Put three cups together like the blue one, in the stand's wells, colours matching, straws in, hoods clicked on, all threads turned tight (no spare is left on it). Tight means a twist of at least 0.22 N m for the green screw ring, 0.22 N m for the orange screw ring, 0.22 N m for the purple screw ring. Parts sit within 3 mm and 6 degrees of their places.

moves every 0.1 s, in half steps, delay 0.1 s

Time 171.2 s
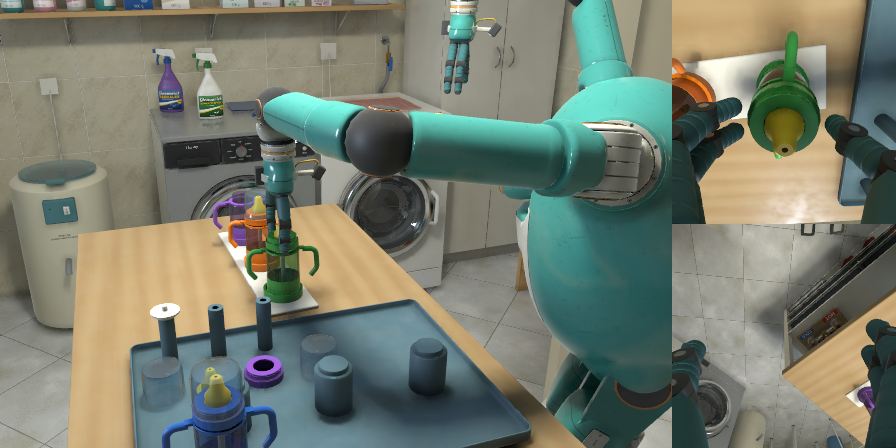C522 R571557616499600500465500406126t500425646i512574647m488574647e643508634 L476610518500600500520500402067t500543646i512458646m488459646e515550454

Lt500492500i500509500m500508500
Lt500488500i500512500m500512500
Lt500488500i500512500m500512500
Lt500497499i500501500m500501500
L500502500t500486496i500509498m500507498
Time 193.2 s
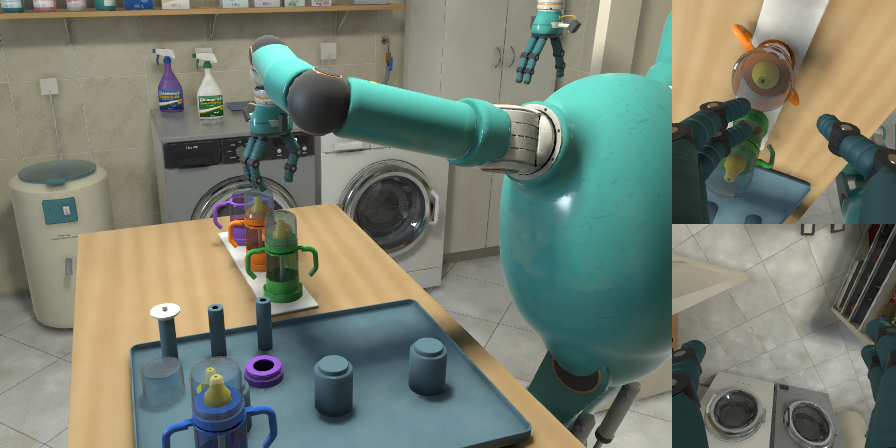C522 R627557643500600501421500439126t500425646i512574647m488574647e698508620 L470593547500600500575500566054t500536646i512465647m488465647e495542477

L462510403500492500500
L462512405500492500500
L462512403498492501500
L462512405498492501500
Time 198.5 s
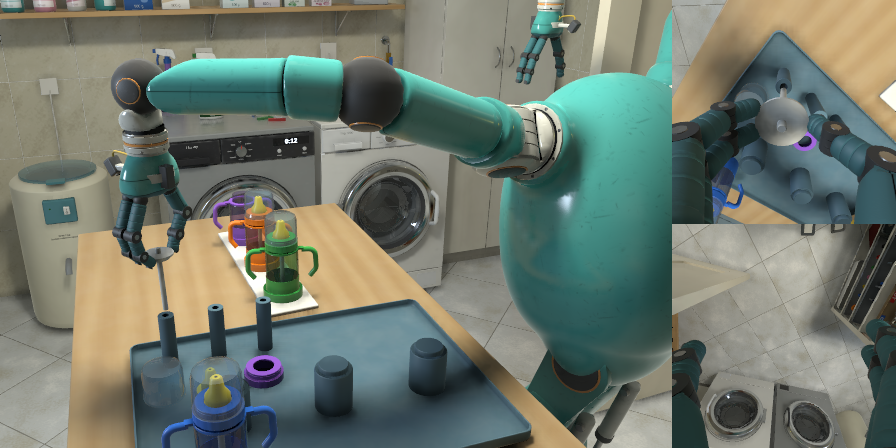C522 R627557643500600501421500439126t500425646i512574647m488574647e697507620 L435589463499600501556500583036t500527645i512473646m488473646e510535455

L518440543e498502501
L527462569
L533472586
L537476594
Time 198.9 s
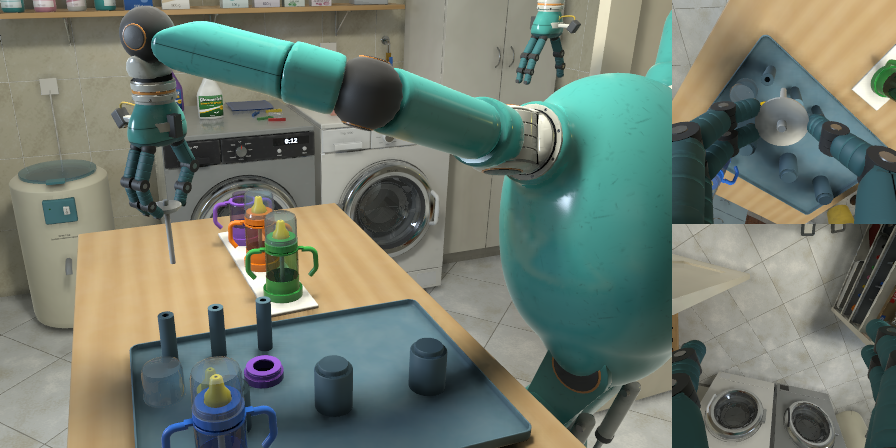C522 R626557643500600501421500439126t500425646i512574647m488574647e697508620 L439575472499600501556500583036t500527645i512473646m488473646e510535455

L536480596499500498500
L534480597
L530478598500500500500
L526478599
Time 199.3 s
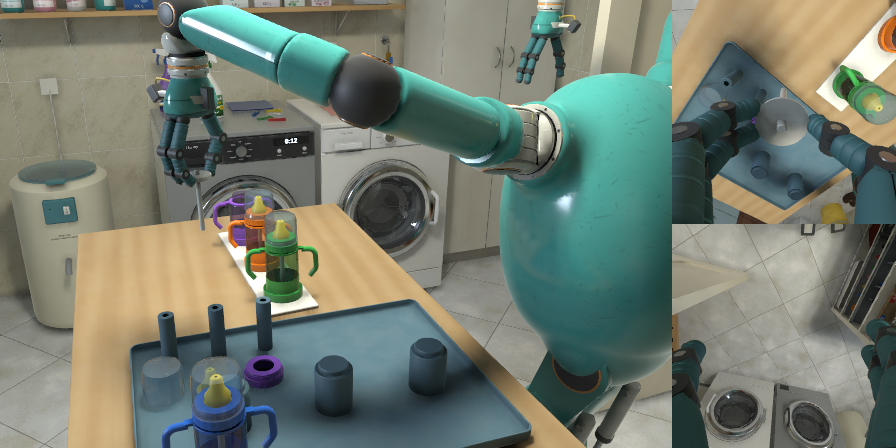C522 R627557643500600501421500439126t500425646i512574647m488574647e697508620 L447570492500600500556500583036t500527645i512473646m488473646e509534457

L522476600
L520478598
L516478599
L512480598e467500569
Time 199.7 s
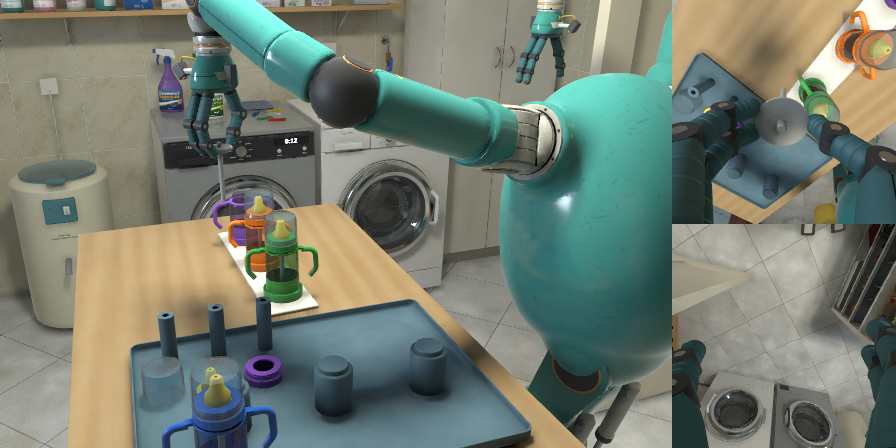C522 R627557643500600501421500439126t500425646i512574647m488574647e697508620 L452565514500600500556500583036t500527645i512473646m488473646e502537466

L508478599e474486575
L504476602e480478582
L501482603e481482586
L498486602e486484588
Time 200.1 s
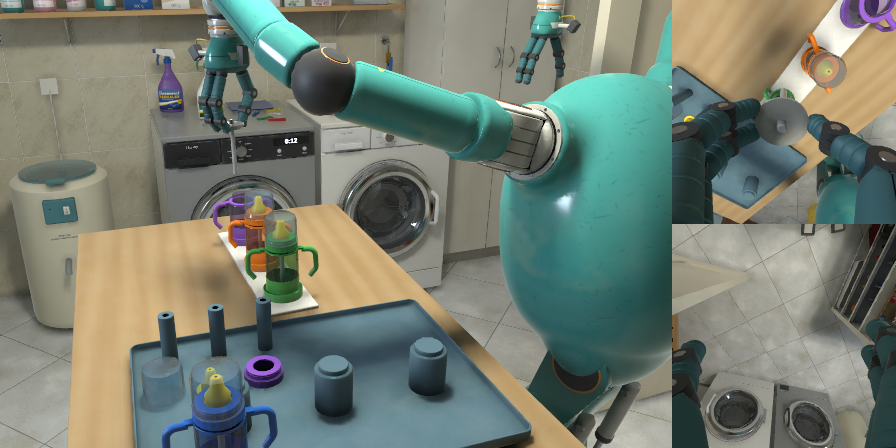C522 R627558643500600501421500439126t500425646i512574647m488574647e697508620 L454560536500600500556500583036t500527645i512473646m488473646e496535483

L494502601e493482589
L490516602e497490590
L489528600e499498589
L486540597e501510591
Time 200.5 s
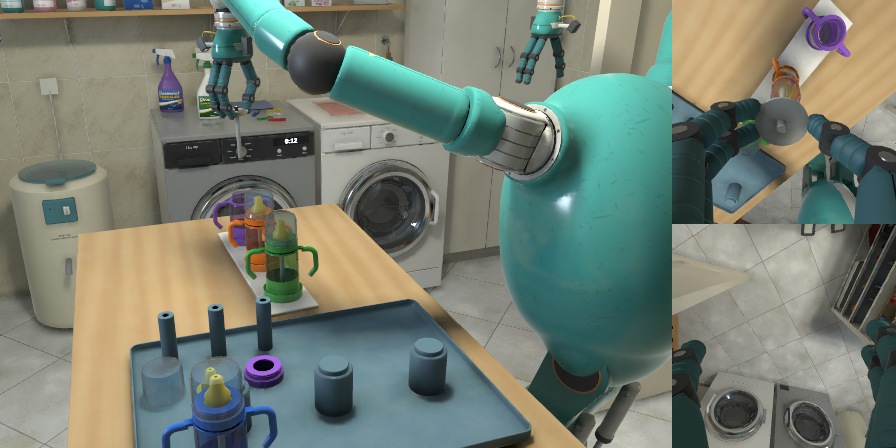C522 R627557643500600501421500439126t500425646i512574647m488574647e697508620 L453560558500600500556500583036t500527645i512473646m488473646e494531503

L485544591
L486548587
L490560563
L493578537
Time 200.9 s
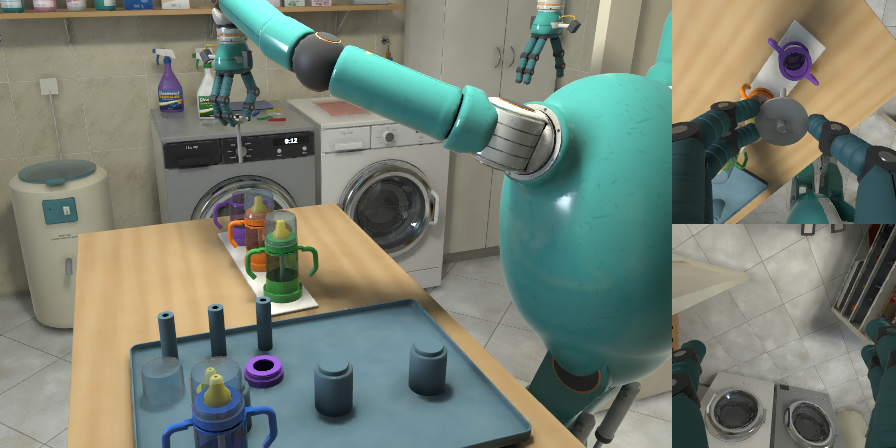C522 R626557643500600501421500439126t500425646i512574647m488574647e697508620 L451569579500600500556500583036t500527645i512473646m488473646e495534523

L495592514
L499600502
L500598500
L500594500
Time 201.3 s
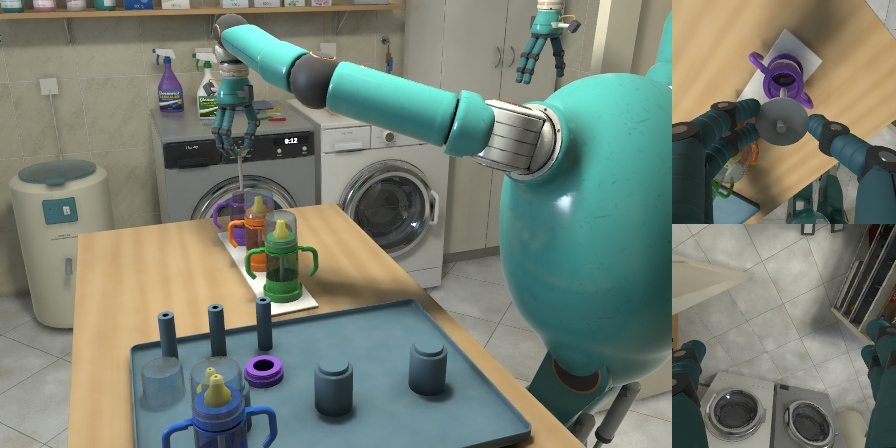C522 R626557643500600501421500439126t500425646i512574647m488574647e698508620 L450588584500600500556500583036t500527645i512473646m488473646e492543524

L500574500
L500552500
L500526500
L500510500
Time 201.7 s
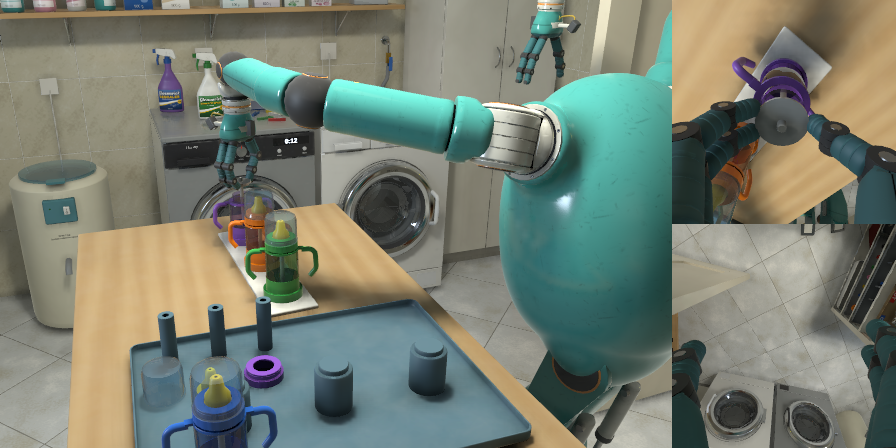C522 R626557643500600501421500439126t500425646i512574647m488574647e698508620 L450606584500600500556500583036t500527645i512473646m488473646e490551521

hold
hold
L502506499
L504514499
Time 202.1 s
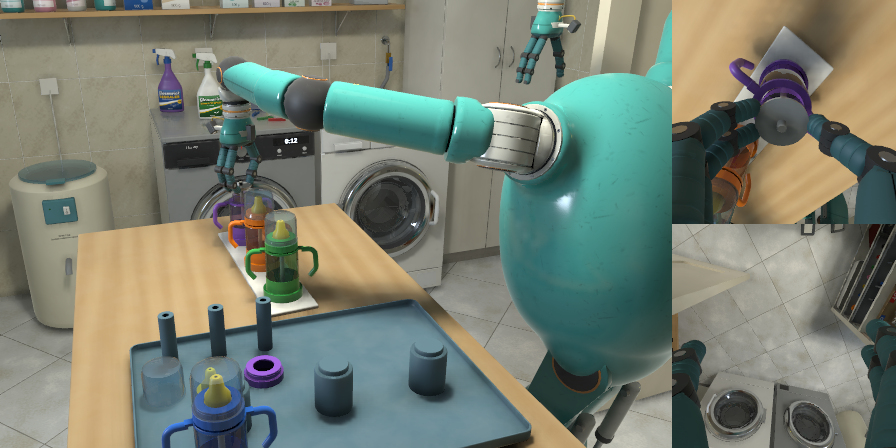C522 R627557643500600501421500439126t500425646i512574647m488574647e698508620 L450606584500600500556500583036t500527645i512473646m488473646e490551521

L502514499
L500510500
L500508500
L500506500
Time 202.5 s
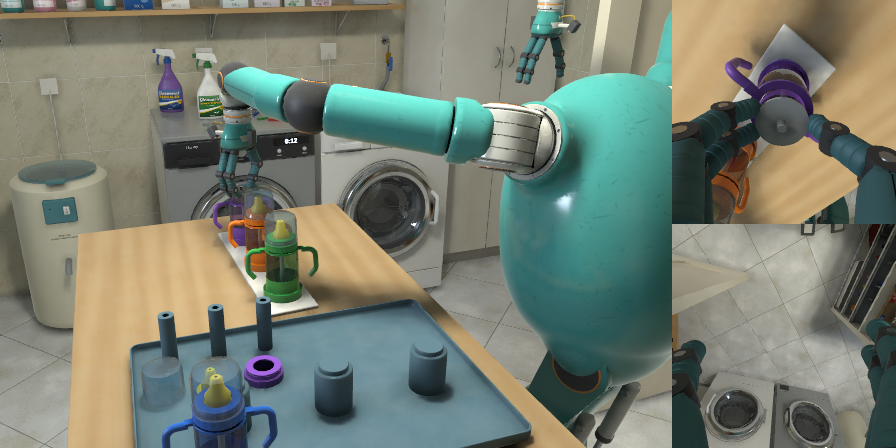C522 R627557643500600501421500439126t500425646i512574647m488574647e697508620 L450609584500600500556500583036t500527645i512473646m488473646e490552520

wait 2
L500502500t500492498i500507498m500506499
L500504500t500497500i500502500m500502500
Lt500501500i500499500m500499500
Lt500502500i500498500m500498500
